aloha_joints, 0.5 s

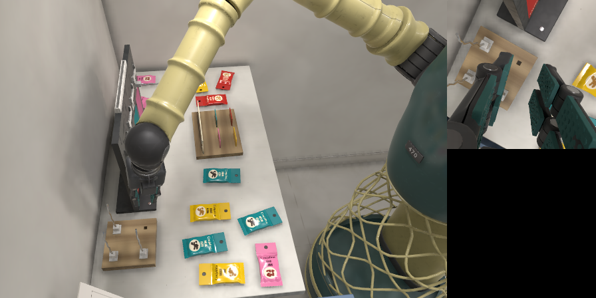R joints 123 16 42 84 114 65 -39, 878 -111 194, 15 -21 -97, -99 -3 -15, 30. Torso joints 605. Base. Camera 836 439 951, -19 -63 -75, -96 28 0
[2.145, 0.280, 0.724, 1.473, 1.991, 1.126, -0.688, 0.27, 0.605, 0.000, 0.000, 0.000]

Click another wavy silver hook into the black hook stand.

[2.002, 0.240, 0.853, 1.224, 2.207, 1.203, -0.674, 0.27, 0.605, 0.000, 0.000, 0.000]
